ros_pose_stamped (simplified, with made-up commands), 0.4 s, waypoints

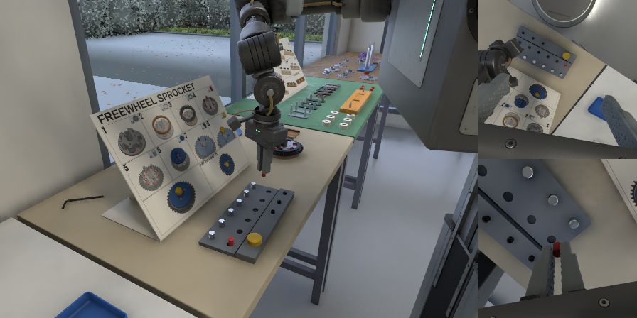R 374 -140 963, 1 0 -100, 72 -69 0, 9. L 317 17 1345, 0 0 -100, 0 100 0, 110. Base. Camera 296 588 1358, 17 -87 -45, -98 -19 0
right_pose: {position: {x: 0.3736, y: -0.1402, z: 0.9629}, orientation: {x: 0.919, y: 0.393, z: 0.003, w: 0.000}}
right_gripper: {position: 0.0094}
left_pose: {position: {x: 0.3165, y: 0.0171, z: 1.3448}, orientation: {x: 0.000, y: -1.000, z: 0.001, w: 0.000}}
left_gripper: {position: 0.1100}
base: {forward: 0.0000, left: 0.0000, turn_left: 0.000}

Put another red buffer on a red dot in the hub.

right_pose: {position: {x: 0.3446, y: -0.3116, z: 0.9761}, orientation: {x: 0.919, y: 0.393, z: 0.002, w: 0.000}}
right_gripper: {position: 0.0004}
left_pose: {position: {x: 0.3164, y: 0.0167, z: 1.3451}, orientation: {x: 0.000, y: -1.000, z: 0.000, w: 0.000}}
base: {forward: -0.0002, left: 0.0000, turn_left: 0.000}
